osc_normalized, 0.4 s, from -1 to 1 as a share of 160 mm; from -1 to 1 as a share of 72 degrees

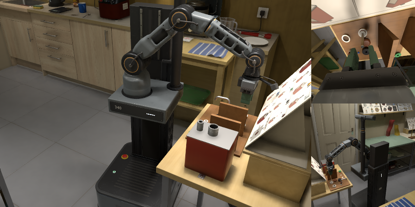R 77 531 159, 0 0 -100, 99 -16 0, 29. Base. Camera 1191 515 748, -81 -29 -51, -35 94 1

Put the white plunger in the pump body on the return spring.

[-0.006, -0.003, -0.011, 0.000, 0.000, 0.000, 0.39, 0.000, 0.000, 0.000]
